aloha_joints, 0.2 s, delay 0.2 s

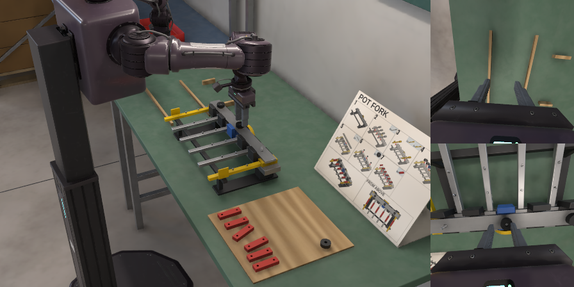R joints 87 32 -104 98 -75 -5 161, 459 -115 126, 0 0 -100, 8 100 0, 36. L joints 111 75 -128 112 -72 -2 30, 395 370 148, 0 0 -100, 100 -9 0, 54. Torso joints 859. Base. Camera -396 -1476 1084, 40 73 -55, 87 -50 -3
[1.937, 1.307, -2.236, 1.958, -1.251, -0.034, 0.523, 0.49, 1.520, 0.552, -1.809, 1.713, -1.310, -0.088, 2.809, 0.33, 0.859, 0.000, 0.000, 0.000]

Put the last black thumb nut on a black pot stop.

[1.939, 1.308, -2.234, 1.960, -1.254, -0.033, 0.524, 0.49, 1.620, 0.789, -1.935, 1.829, -1.239, -0.055, 2.349, 0.45, 0.858, 0.000, 0.000, 0.000]
